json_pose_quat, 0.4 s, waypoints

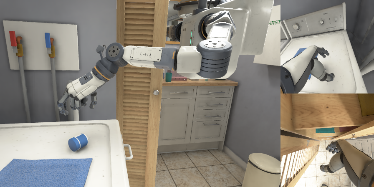R 347 -367 1116, -37 56 -74, 68 -37 -63, 59, tips 15 10 125, 21 84 126, 4 84 125, -12 85 122, -27 87 110. L 562 220 1051, 13 -34 -93, -93 -37 1, 70, tips 13 -4 123, 26 -89 127, 5 -89 125, -10 -41 65, -21 -38 59. Camera 471 789 1256, -19 -95 -26, -98 19 4
{"right": {"position": [0.347, -0.367, 1.116], "rotation": [0.361, -0.828, -0.428, 0.040], "gripper": 0.059, "thumb": [0.015, 0.010, 0.125], "index": [0.021, 0.084, 0.126], "middle": [0.004, 0.084, 0.125], "ring": [-0.012, 0.085, 0.122], "little": [-0.027, 0.087, 0.110]}, "left": {"position": [0.562, 0.220, 1.051], "rotation": [0.108, 0.814, -0.551, 0.152], "gripper": 0.070, "thumb": [0.013, -0.004, 0.123], "index": [0.026, -0.089, 0.127], "middle": [0.005, -0.089, 0.125], "ring": [-0.010, -0.041, 0.065], "little": [-0.021, -0.038, 0.059]}}

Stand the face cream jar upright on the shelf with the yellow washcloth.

{"right": {"gripper": 0.060, "thumb": [0.015, 0.009, 0.125], "index": [0.021, 0.084, 0.125], "middle": [0.004, 0.085, 0.125]}, "left": {"position": [0.552, 0.289, 1.024], "rotation": [0.038, 0.928, -0.359, 0.094], "thumb": [0.015, -0.005, 0.125], "index": [0.024, -0.089, 0.125], "middle": [0.007, -0.088, 0.125], "little": [-0.021, -0.039, 0.059]}}
